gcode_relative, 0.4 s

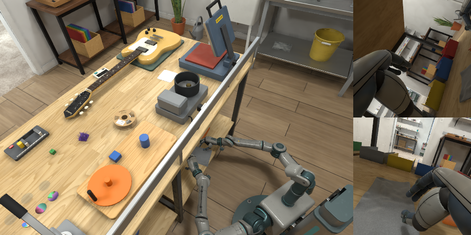R 709 86 283, 19 57 -80, 85 31 42, 25, tips 15 27 122, 24 67 123, 6 68 123, -9 31 78, -18 32 70. L 624 285 397, 78 21 -59, -62 43 -66, 93, tips 15 10 122, 21 -104 119, 4 -105 123, -13 -106 119, -28 -101 99. Camera -66 728 1782, 58 -32 -75, -53 -85 -4

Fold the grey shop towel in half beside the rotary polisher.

T1 G91 G1 X0.0 Y0.0 Z0.0 A0.0 B0.0 C0.0 S26.0
T2 G91 G1 X-8.1 Y-69.1 Z10.0 A34.8 B-8.5 C-21.8 S93.1
